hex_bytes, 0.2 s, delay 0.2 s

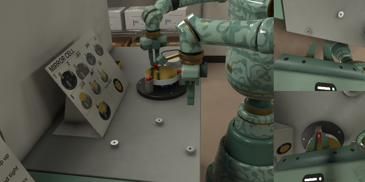R 41 493 1180, 0 100 0, 95 0 32, 15. L 129 430 725, 0 100 0, 21 0 98, 24. Base. Camera 587, -4 48 88, 100 8 0

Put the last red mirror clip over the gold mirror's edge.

800800800800800800BE7800800800800800800C70800800800
